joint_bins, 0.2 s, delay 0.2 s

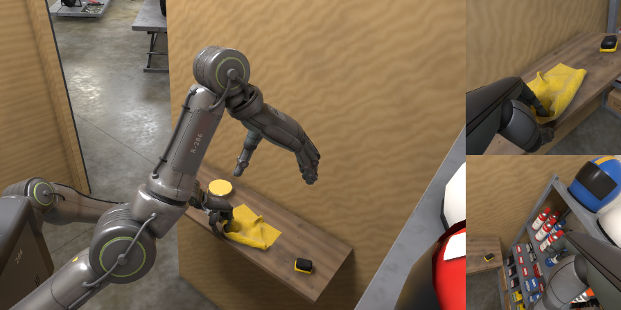R joints 123 10 33 14 -115 24, 710 14 630, 0 0 -100, 100 0 0, 114, tips 18 -13 147, 25 124 148, 5 125 149, -15 125 145, -33 123 122. L joints 28 32 114 17 -105 49, 663 396 34, 9 -15 -98, -84 -54 1, 14, tips 18 -33 148, 18 -78 149, 8 -51 86, -12 -48 77, -26 -46 70. Torso joints 913. Camera 550 -547 1081, 11 80 -59, 99 -10 6

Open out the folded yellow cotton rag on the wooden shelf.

128 128 128 128 128 128 255 128 128 128 128 128 128 128 128 128 128 128 128 128 128 128 130 137 131 143 129 140 33 128 128 128 128 128 128 128 128 128 128 128 128 128 128 128 128
